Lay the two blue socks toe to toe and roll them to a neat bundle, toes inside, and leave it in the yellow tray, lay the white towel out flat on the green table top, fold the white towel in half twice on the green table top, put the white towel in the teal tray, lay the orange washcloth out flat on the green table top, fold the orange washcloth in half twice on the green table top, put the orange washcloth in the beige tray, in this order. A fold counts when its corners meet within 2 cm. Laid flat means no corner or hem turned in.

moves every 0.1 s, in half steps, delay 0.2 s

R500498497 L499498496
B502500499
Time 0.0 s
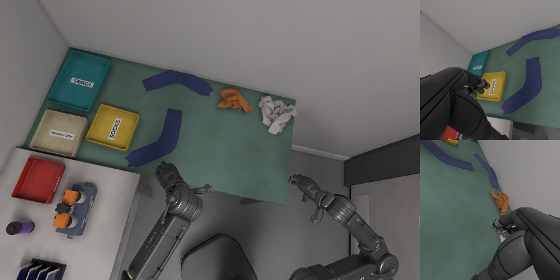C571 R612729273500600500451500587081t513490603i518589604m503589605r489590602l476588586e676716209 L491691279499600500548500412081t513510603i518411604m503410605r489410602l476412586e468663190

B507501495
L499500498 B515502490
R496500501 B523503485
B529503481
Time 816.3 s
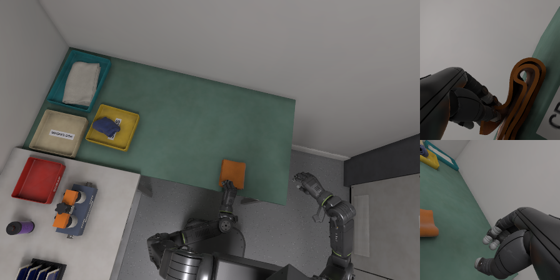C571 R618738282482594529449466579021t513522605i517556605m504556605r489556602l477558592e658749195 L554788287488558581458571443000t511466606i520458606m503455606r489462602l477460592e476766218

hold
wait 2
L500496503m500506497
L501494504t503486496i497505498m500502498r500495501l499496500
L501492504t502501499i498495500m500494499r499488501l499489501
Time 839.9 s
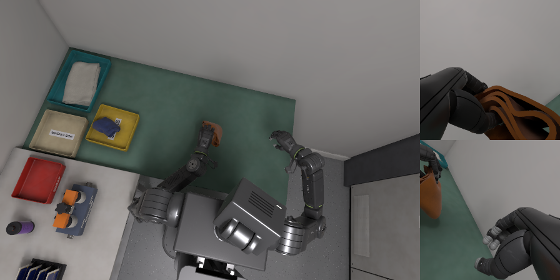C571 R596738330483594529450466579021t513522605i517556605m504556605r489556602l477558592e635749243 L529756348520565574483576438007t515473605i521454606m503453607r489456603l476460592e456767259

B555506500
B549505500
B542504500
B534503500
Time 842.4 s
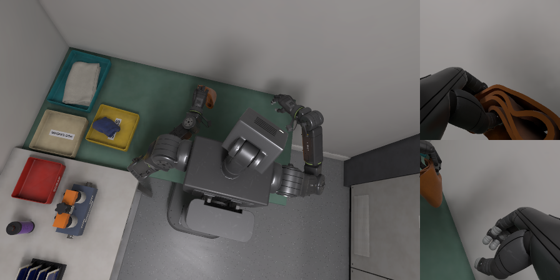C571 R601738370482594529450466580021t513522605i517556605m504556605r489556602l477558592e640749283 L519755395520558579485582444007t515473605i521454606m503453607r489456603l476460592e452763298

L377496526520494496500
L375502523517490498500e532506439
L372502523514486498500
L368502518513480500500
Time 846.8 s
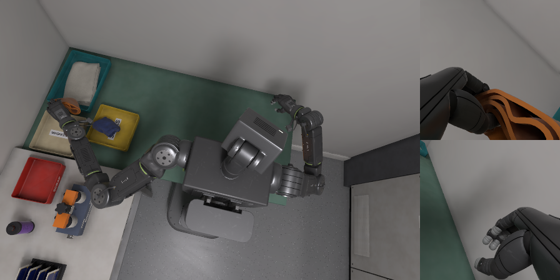C571 R601738370483594529450466580021t513522605i517556605m504556605r489556602l477558592e640748283 L358752368450561561538579452007t514474606i523456606m503453607r490456603l476460592e428734268

hold
hold
hold
hold
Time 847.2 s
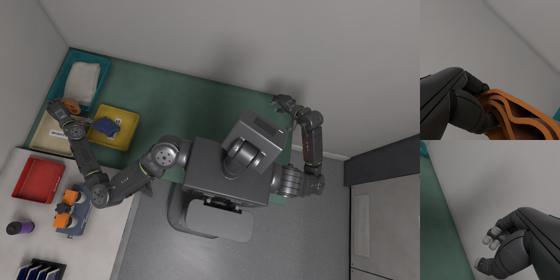C571 R601738370483594529450466580021t513522605i517556605m504556605r489556602l477558592e640748283 L358751368450561561538579452007t514474606i523456606m503453607r490456603l476460592e428734268

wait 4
L473498478500496500500
L445500458499492498500
L425502443499490498500
L421504439499488498500
L426508445499486498500
L431512451499486498500
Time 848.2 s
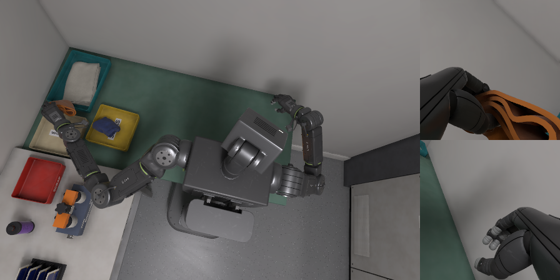C571 R601738370483594529450466580021t513522605i517556605m504556605r489556602l477558592e640748283 L351752363448562559540579453007t513474606i523456606m503453607r490456603l476460592e429735268

L435518458499486498500
L439524463499488498500
L443534467497488500500
L450544472497488500500
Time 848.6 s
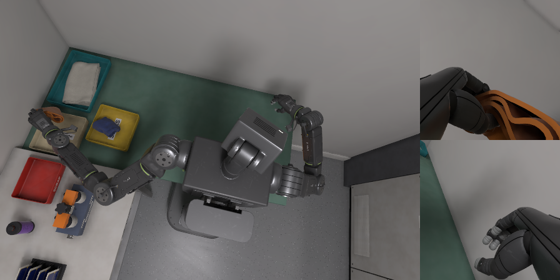C571 R601738370483594529450466580021t513522605i517556605m504556605r489556602l477558592e640748283 L339753355445563555544578455007t513474606i523456606m503453607r490456603l476460592e429739273

L458548476499488498500
L469550479499488498500e507526552
L483548483499490498500
L494546484500492500500
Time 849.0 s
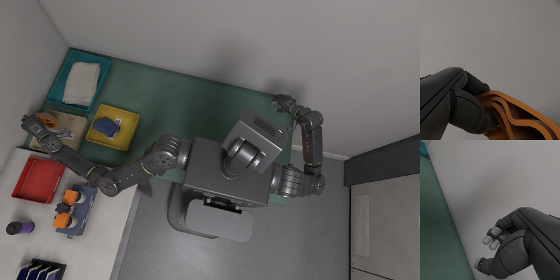C571 R601738370483594529450466580021t513522605i517556605m504556605r489556602l477558592e640748283 L330760351442563551547577457007t513474606i523456606m503453607r490456603l476460592e430745282

L504546486500492500500
L510544487500492500500
L509532492
L506518495
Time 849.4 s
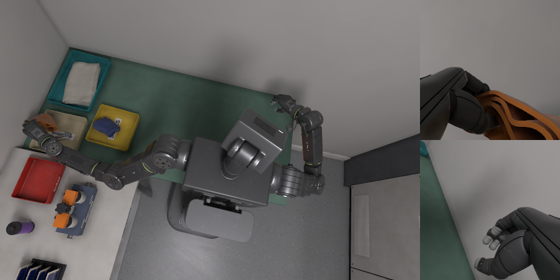C571 R601738370483594529450466580021t513522605i517556605m504556605r489556602l477558592e640749283 L328767348440564548549577460007t513474606i523456606m503453607r490456603l476460592e432749289

hold
hold
hold
hold
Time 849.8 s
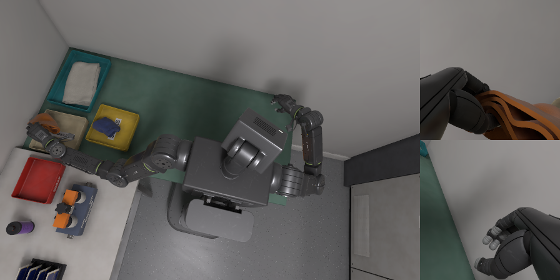C571 R601738370483594529450466580021t513522605i517556605m504556605r489556602l477558592e640749283 L329772347439564547550577460007t513474606i523456606m503453607r490456603l476460592e435751291

L502498499
hold
L506504495499496498500
L515516493499492498500
L522526489497486497500
L529532485499484496500
L532532485498482494500
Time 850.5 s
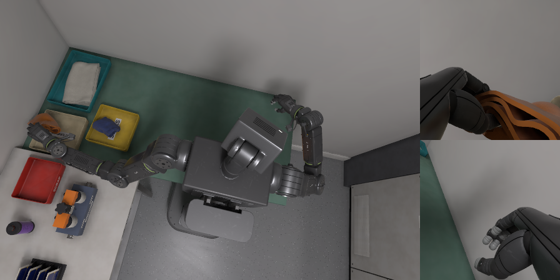C571 R601738370483594529450466580021t513522605i517556605m504556605r489556602l477558592e640749283 L330773347438564545551576461007t513474606i523456606m503453607r490456603l476460592e435752290

L534532487498482494500
L534530487498482494500m501511495
L532528485498484494500
L532526485498486491500
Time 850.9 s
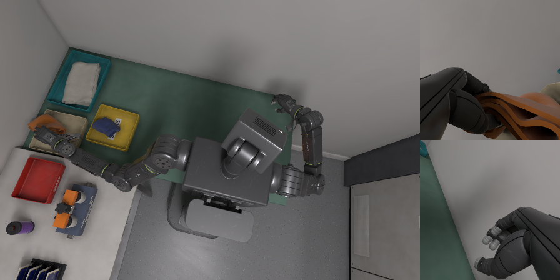C571 R601738370483594529450466580021t513522605i517556605m504556605r489556602l477558592e640748283 L334778345436567538557574465007t512474606i523457606m503453607r490456603l476460592e440754286

L532526485499488490500e502488456
L534526484498488489500
L534524484498488489500
L534520484499488490500
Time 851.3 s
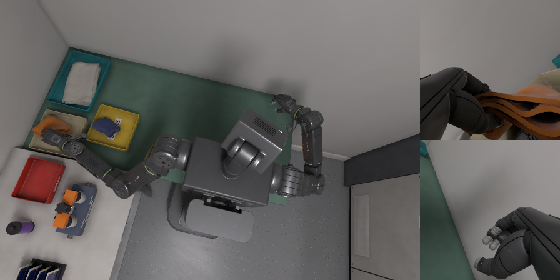C571 R601738370483594529450466580021t513522605i517556605m504556605r489556602l477558592e640749283 L339782343436570532563572469007t512474606i523457606m504453607r490456603l476460592e441753279

L529518485499488490500
L528516487499490490500
L525512489499490490500t504468486
L523512493501492492500
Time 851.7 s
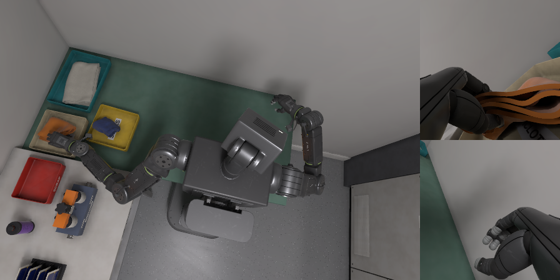C571 R601738370483594529450466580021t513522605i517556605m504556605r489556602l477558592e640749283 L344786340438573528568568473007t512474606i523457606m504453607r490456603l476460592e442752273

L520508493501494492500
L517508496i493513494
L510504497499498496500
L506502498500498497500
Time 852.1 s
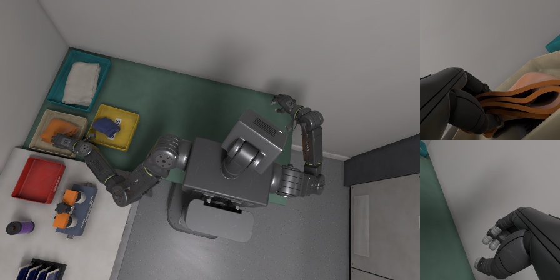C571 R601738370483594529450466580021t513522605i517556605m504556605r489556602l477558592e640749283 L348788339440576525573565477007t512474606i523457606m504453607r490456603l476460592e442751271

L502500499
hold
hold
hold
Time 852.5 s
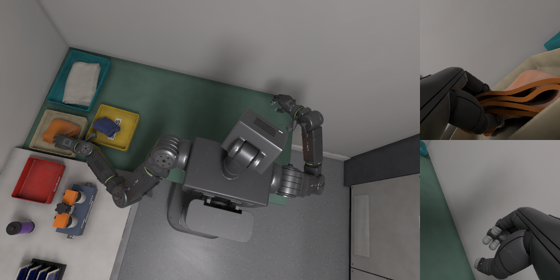C571 R601738370483594529450466580021t513522605i517556605m504556605r489556602l477558592e640749283 L349789338441577524574563478007t512474606i524457605m504453607r490456603l476460592e442750270

hold
L502498499496500501500t503471488i493511495m500509495r500503498l500499500
L503498500490500501500t502484494i494502498m500501497r500496499l499493501
L503496500486500502500t501500498i496490500m500491499r500491499l499484501
L503496503483500502500t501506499i499485500m500489499r500488500l500484500
L501496504476500500500t501507499i498487499m500490499r500489500
L501498507467502499500t501506500i498491499m500493500r500491500l501494499e463468500
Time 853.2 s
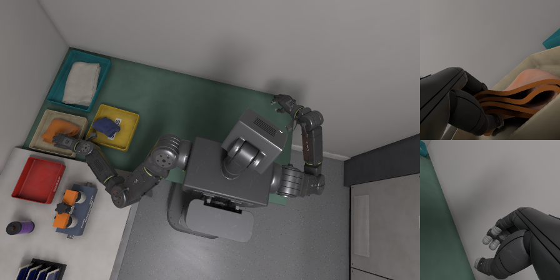C571 R601738370483594529450466580021t513522605i517556605m504556605r489556602l477558592e640749283 L349789338441578521574563475011t512474605i519452606m504450606r489451602l475453593e441749269

L502500509461504497500t500503500i499498500m500498500r500497500l501496500
L502500509456504495500t500500501i500501500m500501500
L502500509455504494500t500499500
L502502509457504492500t500498500r500501500e456460517
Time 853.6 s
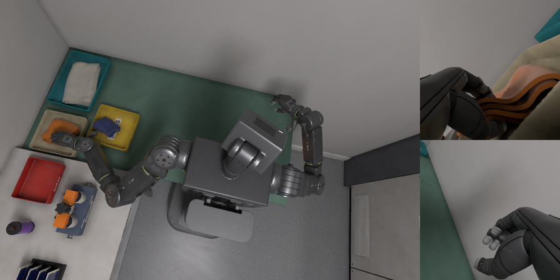C571 R601738370483594529450466580021t513522605i517556605m504556605r489556602l477558592e640749283 L350789339441580509574558465029t513481604i517439605m504439605r489439602l476441592e436745269

L501500507459502493500e492504525
L497496505464502492500e560586554
L498498504467500492500e608634595
L501506502467502492500e604622606
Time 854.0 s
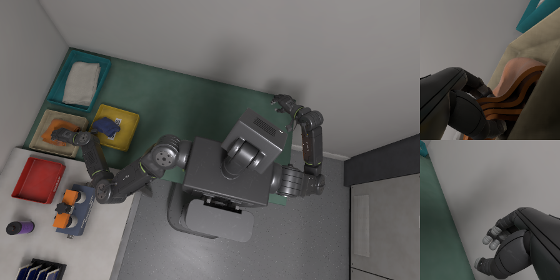C571 R601738370483594529450466580021t513522605i517556605m504556605r489556602l477558592e640749283 L350789340443582490574546451027t513480605i517441605m504441605r489441602l477439592e430740271

L504512499467502492500
L503512500468500493500
L500506500478500495500
hold
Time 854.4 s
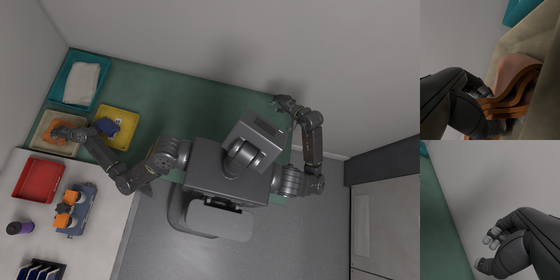C571 R601738370483594529450466580021t513522605i517556605m504556605r489556602l477558592e640749283 L349789341447581476576533443026t513480605i518441605m504441605r489441602l477439592e443757285

hold
hold
L500498497
hold
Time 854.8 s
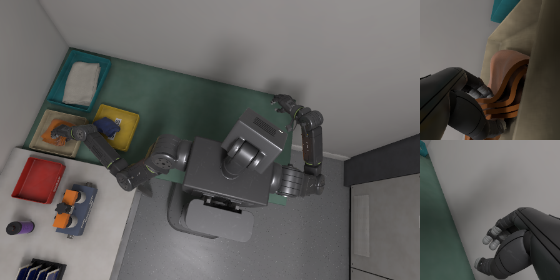C571 R601738370483594529450466580021t513522605i517556605m504556605r489556602l477558592e640749283 L349790341449580468576525441026t513480605i518441605m504441605r489441602l477439592e443757288

hold
L502502499
L502504499
L502504499
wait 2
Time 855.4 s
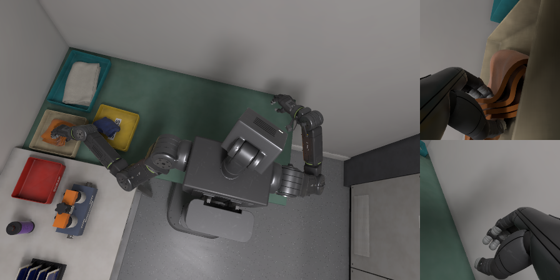C571 R601738370483594529450466580021t513522605i517556605m504556605r489556602l477558592e640749283 L349791341449580468576525441026t513480605i517441605m504441605r489441602l477439592e443757288

hold
Lt498514499
Lt496524500
Lt495525499
Lt496520497
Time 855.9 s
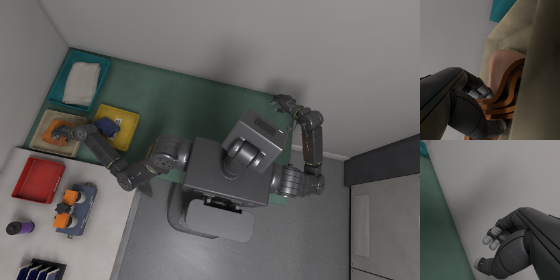C571 R601738370483594529450466580021t513522605i517556605m504556605r489556602l477558592e640749283 L349791340449580468576525441029t512482605i517441605m504441605r489441602l477439592e443757288

Lt498511497
hold
hold
hold
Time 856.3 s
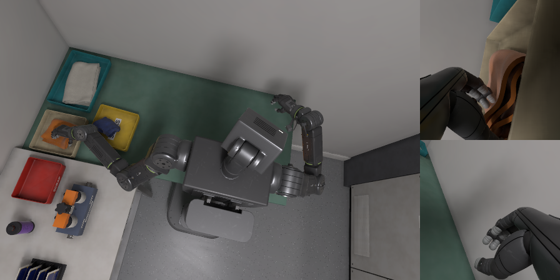C571 R601738370483594529450466580021t513522605i517556605m504556605r489556602l477558592e640749283 L349791340449580468576525441056t508509603i517441605m504441605r489441602l477439592e443757288

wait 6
Lt500502499
Lt500505498
hold
hold
hold
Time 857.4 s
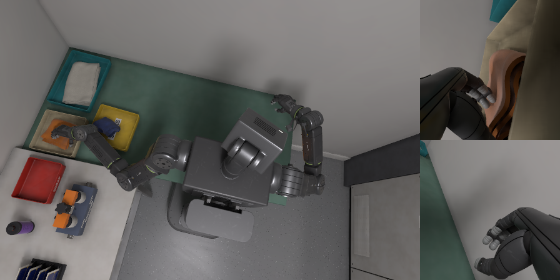C571 R601738370483594529450466580021t513522605i517556605m504556605r489556602l477558592e640749283 L349791340449580468576525441061t507515601i517441605m504441605r489441602l477439592e443757288

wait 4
L503494497
L507486496e511508504
L510476497500498500500
L513470500500494500500e504502499
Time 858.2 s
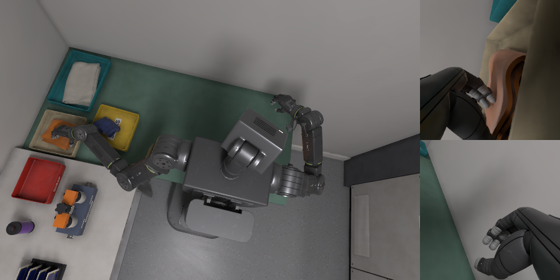C571 R601738370483594529450466580021t513522605i517556605m504556605r489556602l477558592e640749283 L350791340449580468576525441063t507516600i517441605m504441605r489441602l477439592e443757288

L513464500501492502500e495494491
L515460503501492502500
L518456506503490500500
L522456507504486499500
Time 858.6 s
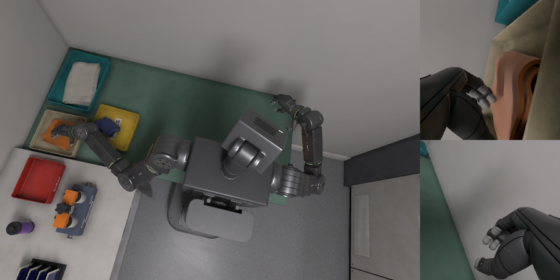C571 R601738370483594529450466580021t513522605i517556605m504556605r489556602l477558592e640749283 L351787340449580467578526442063t507516600i517441605m504441605r489441602l477439592e444758287

L528454508504484499500
L531456508504484499500
L524466506
hold
